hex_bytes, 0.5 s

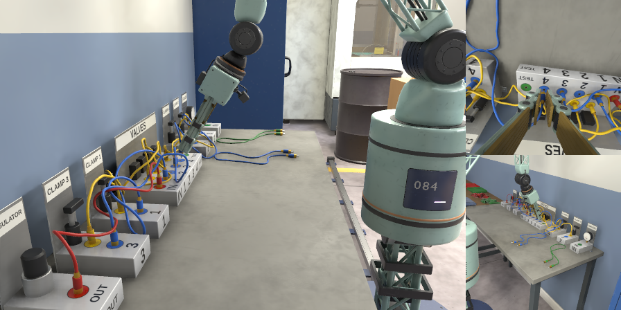R -136 307 1050, -51 86 5, -12 -2 -99, 12. Camera 1249, 0 31 95, 100 1 0

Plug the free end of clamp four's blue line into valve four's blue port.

7F68037FD7F87E4800FFF
